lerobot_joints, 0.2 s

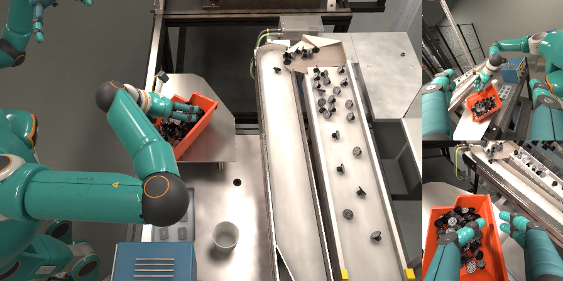R joints 89 79 -69 137 -136 89 -18, 503 -258 224, 73 -21 -65, 3 -94 33, 23, tips 0 -21 146, 12 19 147, -12 20 147. L joints 57 31 7 114 -65 81 -136, 386 55 416, -16 -98 -7, -92 18 -36, 126, tips 0 75 145, 12 -74 147, -12 -74 147. Torso joints 457. Camera 101 -783 1016, 39 43 -82, 72 -70 -2
{"right_j1.pos": 88.9, "right_j2.pos": 79.2, "right_j3.pos": -69.2, "right_j4.pos": 137.2, "right_j5.pos": -135.5, "right_j6.pos": 89.1, "right_j7.pos": -18.5, "right_grip.pos": 18, "right_thumb_x.pos": 0.0, "right_thumb_y.pos": -20.6, "right_thumb_z.pos": 145.9, "right_index_x.pos": 11.5, "right_index_y.pos": 18.7, "right_index_z.pos": 146.9, "right_middle_x.pos": -11.5, "right_middle_y.pos": 19.6, "right_middle_z.pos": 146.5, "left_j1.pos": 57.4, "left_j2.pos": 31.3, "left_j3.pos": 7.0, "left_j4.pos": 113.8, "left_j5.pos": -64.7, "left_j6.pos": 81.0, "left_j7.pos": -135.8, "left_grip.pos": 100, "left_thumb_x.pos": 0.0, "left_thumb_y.pos": 75.2, "left_thumb_z.pos": 145.4, "left_index_x.pos": 11.5, "left_index_y.pos": -74.1, "left_index_z.pos": 146.5, "left_middle_x.pos": -11.5, "left_middle_y.pos": -74.1, "left_middle_z.pos": 146.5, "t1.pos": 457.3}

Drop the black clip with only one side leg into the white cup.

{"right_j1.pos": 84.2, "right_j2.pos": 91.9, "right_j3.pos": -67.9, "right_j4.pos": 136.5, "right_j5.pos": -134.4, "right_j6.pos": 73.7, "right_j7.pos": -27.7, "right_grip.pos": 18, "right_thumb_x.pos": 0.0, "right_thumb_y.pos": -21.0, "right_thumb_z.pos": 145.8, "right_index_x.pos": 11.5, "right_index_y.pos": 18.6, "right_index_z.pos": 146.9, "right_middle_x.pos": -11.5, "right_middle_y.pos": 19.8, "right_middle_z.pos": 146.5, "left_j1.pos": 57.4, "left_j2.pos": 31.3, "left_j3.pos": 7.0, "left_j4.pos": 113.8, "left_j5.pos": -64.7, "left_j6.pos": 81.0, "left_j7.pos": -135.8, "left_grip.pos": 100, "left_thumb_x.pos": 0.0, "left_thumb_y.pos": 75.2, "left_thumb_z.pos": 145.4, "left_index_x.pos": 11.5, "left_index_y.pos": -74.1, "left_index_z.pos": 146.5, "left_middle_x.pos": -11.5, "left_middle_y.pos": -74.1, "left_middle_z.pos": 146.5, "t1.pos": 457.2}
